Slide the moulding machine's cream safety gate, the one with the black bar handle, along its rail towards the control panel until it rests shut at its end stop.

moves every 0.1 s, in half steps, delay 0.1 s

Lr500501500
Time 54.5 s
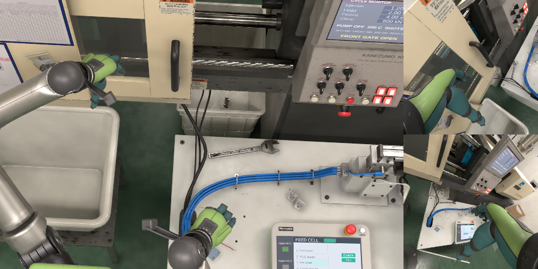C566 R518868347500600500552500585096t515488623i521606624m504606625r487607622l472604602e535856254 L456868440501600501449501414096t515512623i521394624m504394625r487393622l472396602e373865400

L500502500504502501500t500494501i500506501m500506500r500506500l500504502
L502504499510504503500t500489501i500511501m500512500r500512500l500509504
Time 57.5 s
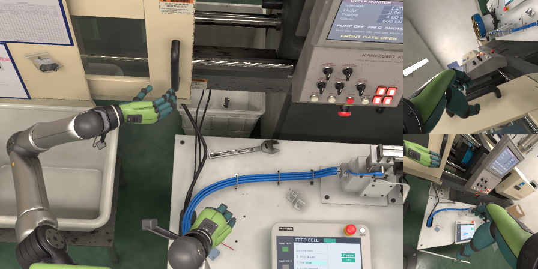C566 R518868347500600501552500585096t515488623i521606624m504606625r487607622l472604602e535856254 L489898451541524588409505542050t515486624i521420625m504421625r488420622l472418609e389944428

L523510506509506505500
hold
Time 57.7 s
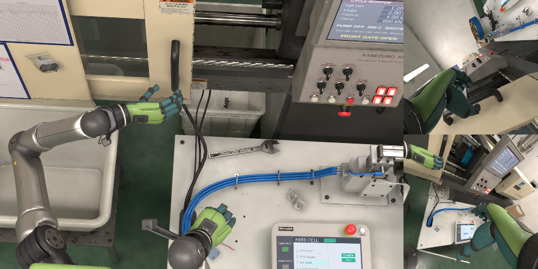C566 R518868347500600501552500585096t515488623i521606624m504606625r487607622l472604602e535856254 L492899452544521587411501545050t515486624i521420625m504421625r488420622l472418609e390945428

hold
hold
L501500502t500499500
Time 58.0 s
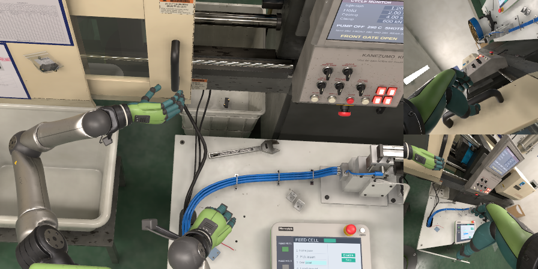C566 R518868347500600501552500585096t515488623i521606624m504606625r487607622l472604602e535856254 L493899452544521587411500545050t515486624i521420625m504421625r488420622l472418609e391944428

L506502514t500497500i500501500r500503500l500503500
L513504527t500488499i500506500m500503500r500506500l500506500
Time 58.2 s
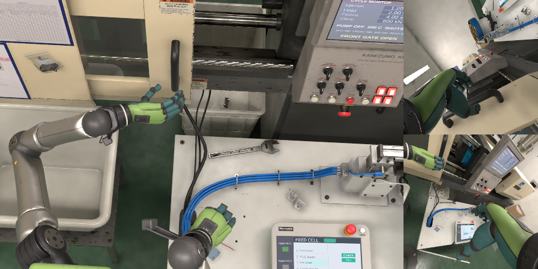C566 R518868347500600501552500585096t515488623i521606624m504606625r487607622l472604602e535856254 L493899453544521587411500545050t515486624i521420625m504421625r488420622l472418609e391944428

L518504532t500496500i500505500m500505500r500504500l500504500
L518502534t500497500i500505500r500505500l500505500
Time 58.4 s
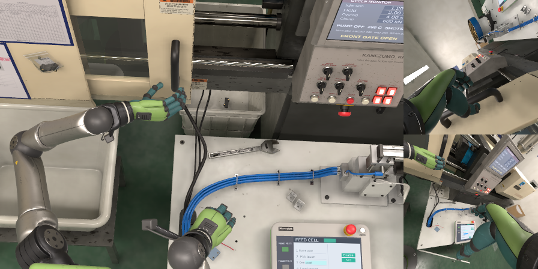C566 R518868347500600501552500585096t515488623i521606624m504606625r487607622l472604602e535856254 L494900455544521587411500545045t515481624i521422625m504421625r488423622l472421609e392945428

L515502529t500498501i500505500m500505500r500505500l500505500
L510502524m500505500r500505500l500505500
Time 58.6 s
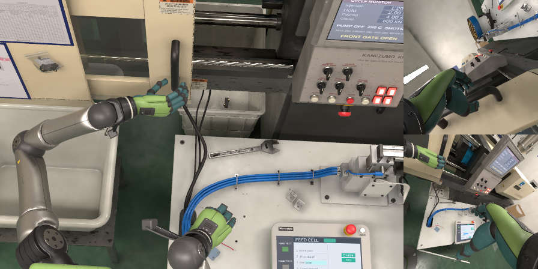C566 R518868347500600501552500585096t515488623i521606624m504606625r487607622l472604602e535856254 L496900459544521587411500545039t515479624i521426625m504425625r488425622l472424609e394945429

L508502517t500497500i500505500m500505500r500505500l500505500
L505502512t500496500i500504500m500505500r500505500l500505500
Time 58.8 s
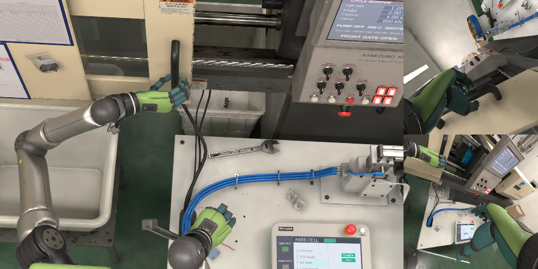C566 R518868347500600501552500585096t515488623i521606624m504606625r487607622l472604602e535856254 L498901462544521587411500545034t515477624i521429625m504428625r488429622l472427609e395945429

L503500505t500496500i500505500m500505500r500505500l500505500
Lt500496500i500505500m500505500r500505500l500505500
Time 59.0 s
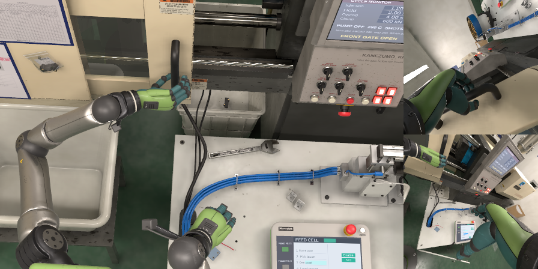C566 R518868347500600501552500585096t515488623i521606624m504606625r487607622l472604602e535856254 L498901463544521587411500545029t515475624i521432625m504431625r488432622l472431609e395945429

L500500500t499496500i500505500m500505500r500505500l500505500
Lt499496500i500505500m500505500r500505500l500505500
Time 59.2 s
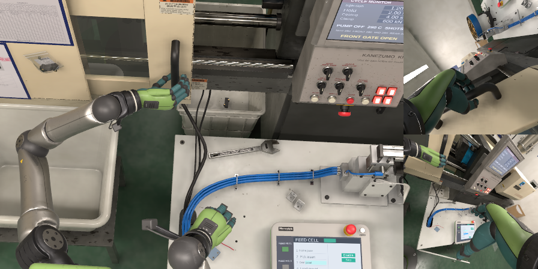C566 R518868347500600501552500585096t515488623i521606624m504606625r487607622l472604602e535856254 L498901463544521587411500545024t516473624i521434625m504434625r488435622l472433609e395945429

Lt500501500i500505500m500505500r500505500l500506500
Lt500501500i500505500m500505500r500505500l500506500
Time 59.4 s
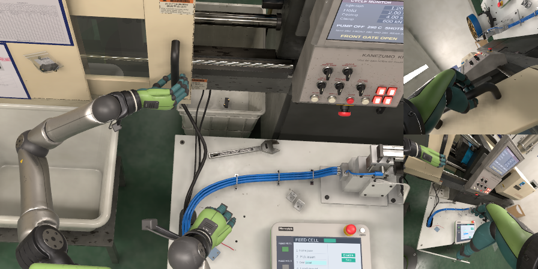C566 R518868347500600501552500585096t515488623i521606624m504606625r487607622l472604602e535856254 L498901463544521587411500545020t515472625i521437625m504437625r488438622l472436609e395945429

Li500505500m500505500r500505500l501506500
L504500501i500502500m500505500r500505500l501500500
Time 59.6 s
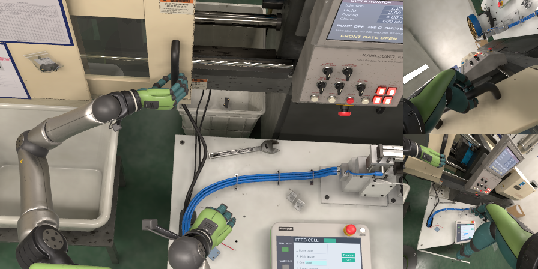C566 R518868347500600501552500585096t515488623i521606624m504606625r487607622l472604602e535856254 L498901463544521587411500545017t515472625i521441626m504441625r488442622l472440610e395945429

L512500501i500500499m500505500r500505500
L527500499i500499500m500505500r500504500
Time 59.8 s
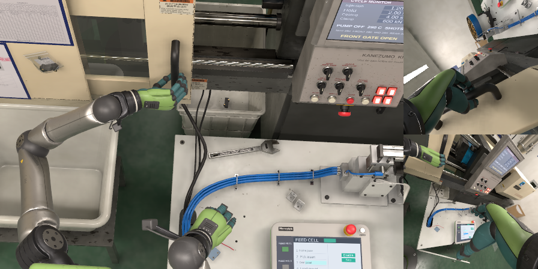C566 R518868347500600501552500585096t515488623i521606624m504606625r487607622l472604602e535856254 L499901463544521587411500545015t515473625i521442626m504444625r488445622l472442610e396945429

L544500498t501490498i500504499m500501499r500503500l500501500
L563500497t502472492i499512496m500503497l500502499
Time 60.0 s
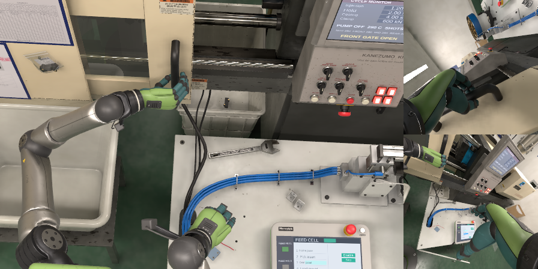C566 R518868347500600500552500585096t515488623i521606624m504606625r487607622l472604602e535856254 L501901464544521587411500545017t515477625i521442625m504447625r488448622l473441610e399945430

L586502495t504453483i499519492m500506496l500503499
L612504493500502500500t504448479i499517492m500507496
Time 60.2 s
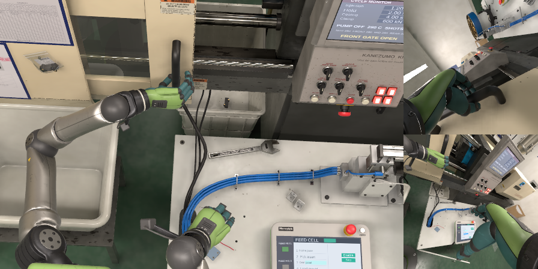C566 R517868347500600500552500585096t515488623i521606624m504606625r487607622l472604602e535856254 L505900464543521588410500544020t517482625i521447624m504448624r488449622l473442609e404946431

R510502501 L625504491i499509495
L627504483500500500500t503462483i499506497
